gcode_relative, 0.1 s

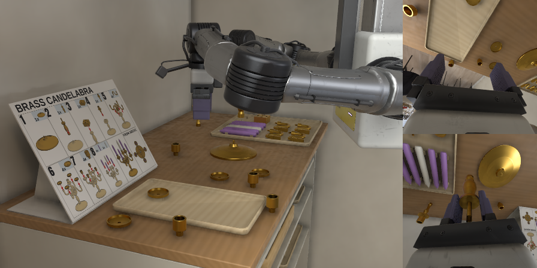R 363 -364 1060, 0 0 -100, -6 100 0, 35. L 466 130 1092, 0 0 -100, 0 -100 0, 94. Base. Camera 403 1200 1321, 6 -96 -26, -100 -6 1

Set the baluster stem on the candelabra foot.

T1 G91 G1 X2.1 Y13.3 Z-0.4 A-0.2 B-0.1 C8.8 S0.0
